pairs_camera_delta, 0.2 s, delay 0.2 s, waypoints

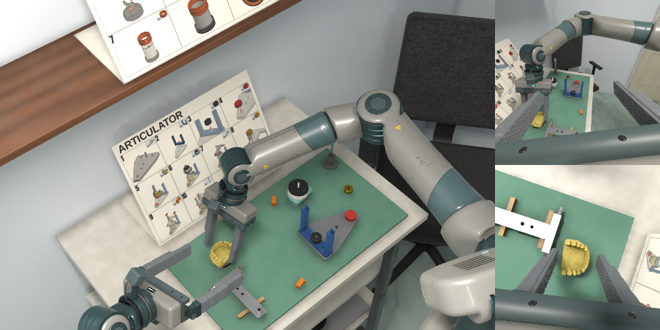R -66 206 1731, -17 78 60, -77 -49 42, 69. L -73 196 1362, 66 -32 68, 75 32 -58, 128. Camera 1522, -2 -64 -77

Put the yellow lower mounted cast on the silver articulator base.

R: position x=-1 y=+13 z=+15 rotation rx=-0.1 ry=-0.1 rz=+0.2 | L: position x=+0 y=+0 z=+0 rotation rx=+0.0 ry=+0.0 rz=+0.0
